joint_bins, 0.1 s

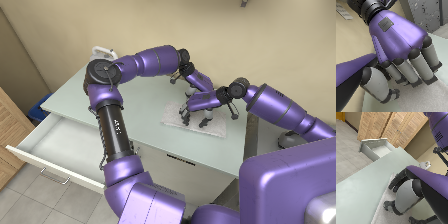R joints 92 -8 -84 65 101 -60 -27, 673 332 951, -1 1 -100, -10 99 1, 56, tips 26 41 217, 36 123 219, 7 123 219, -22 124 213, -48 128 191. L joints -63 136 55 79 147 -58 -72, 819 348 951, 0 -2 -100, -10 99 -2, 56, tips 27 -41 217, 37 -123 219, 7 -123 219, -21 -124 213, -48 -128 191. Torso joints 398. Camera 6 308 1807, 62 18 -77, 34 -94 6

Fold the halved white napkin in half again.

128 128 128 128 128 128 128 85 128 128 128 128 128 128 128 128 128 128 128 128 128 128 128 128 128 128 128 128 128 128 85 128 128 128 128 128 128 128 128 128 128 128 128 128 128 128 128
